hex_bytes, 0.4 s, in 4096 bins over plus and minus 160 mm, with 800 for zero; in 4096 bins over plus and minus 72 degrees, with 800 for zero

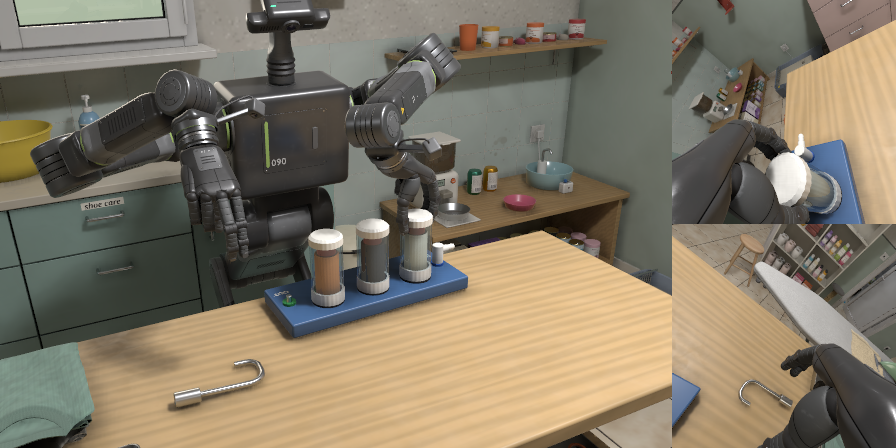R -176 375 856, 0 100 0, 41 0 -91, 90, tips 15 -6 125, 24 99 126, 7 99 126, -10 40 66, -21 39 60. L 132 435 1040, 0 100 0, -67 0 -74, 53, tips 16 -8 124, 24 -77 126, 6 -76 126, -10 -43 56, -22 -42 51. Camera 576, -1 39 92, 100 3 0

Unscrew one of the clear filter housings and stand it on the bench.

7FF8008008008008001028008008008008008008008008008008008008008008008007FA8088008008005157FF8657FF7FF789800800773803802810816800800800
